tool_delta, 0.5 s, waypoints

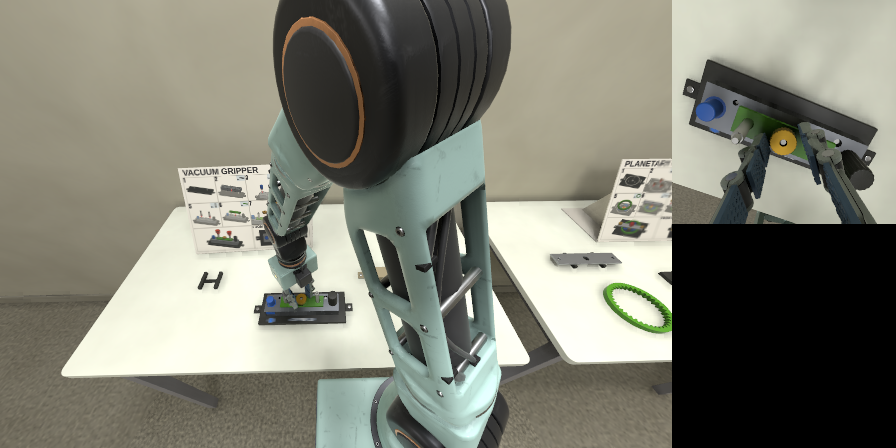R -97 600 310, 0 100 0, 78 0 63, 38. Base. Camera 675, 0 71 70, 100 0 0

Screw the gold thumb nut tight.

R499499500500500458500 B500500500
